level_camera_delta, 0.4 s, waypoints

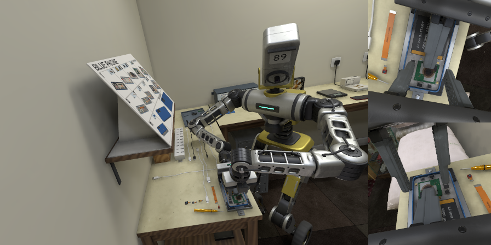R 115 584 547, 4 47 -88, -100 0 -4, 0. L 118 563 527, -1 95 31, 100 0 4, 50. Base. Camera 612, -7 41 91, 99 17 0

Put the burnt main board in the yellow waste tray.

R500497499500500500501 L500500500 B500500500
